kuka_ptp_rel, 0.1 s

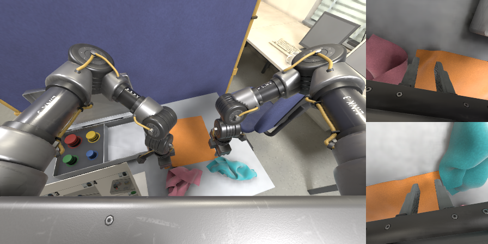R joints 88 18 -122 121 -62 -18 85, 376 -156 45, 0 0 -100, -97 -24 0, 30. L joints 87 2 -123 122 -63 -20 131, 328 78 43, 0 0 -100, 97 25 0, 31. Torso joints 786. Base. Head 0 56. Camera 121 0 669, 56 0 -83, 0 -100 0

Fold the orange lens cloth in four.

R: PTP_REL {A1 -0.89, A2 0.11, A3 -0.25, A4 -0.68, A5 0.34, A6 -0.67, A7 -0.77}
L: PTP_REL {A1 -0.86, A2 -0.12, A3 -0.36, A4 -0.81, A5 0.20, A6 -0.56, A7 -0.59}
